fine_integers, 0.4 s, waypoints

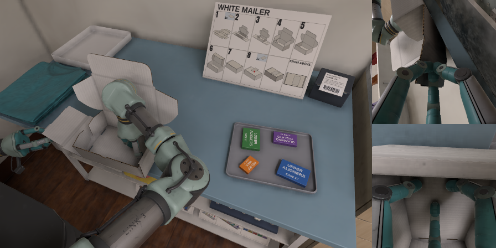R 507 -61 875, 1 0 -100, -91 42 -1, 44, tips 0 -31 145, 26 16 144, -24 16 144. L 417 242 894, 62 -78 -2, -1 2 -100, 0, tips 0 5 147, 6 -4 146, -5 -4 147. Base. Camera 169 -425 1511, 58 30 -76, 40 -91 -6
50725,-6143,87540,-16881,26346,-55,4416,0,-3079,14480,2573,1572,14408,-2433,1633,14444,41658,24160,89446,-6476,18513,-18145,0,0,472,14667,564,-363,14636,-492,-404,14701,0,0,0

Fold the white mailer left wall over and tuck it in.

50743,-6355,86221,-16937,26449,9,5411,0,-3533,14611,3006,1744,14621,-2956,1729,14649,45564,18760,94749,-2847,22258,-19525,1021,0,1416,14694,1346,-787,14656,-1211,-722,14705,1,1,2
